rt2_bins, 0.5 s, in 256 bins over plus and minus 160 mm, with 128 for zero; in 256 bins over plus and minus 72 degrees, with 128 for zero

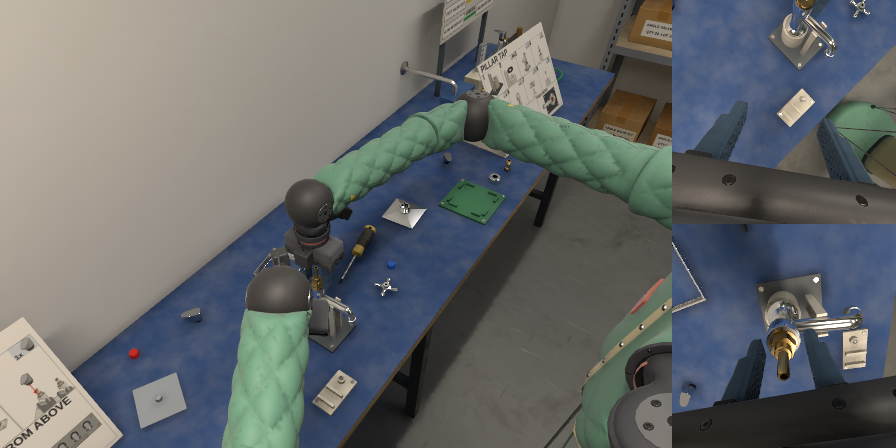R 700 131 160, -1 -1 -100, -100 -6 1, 39. L 602 296 254, 23 -35 -91, -84 -54 0, 70. Base. Camera 232 652 965, 45 -57 -68, -80 -60 -3

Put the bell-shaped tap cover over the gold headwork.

0 128 127 158 128 128 128 144 128 128 128 128 128 128 93 128 128 128
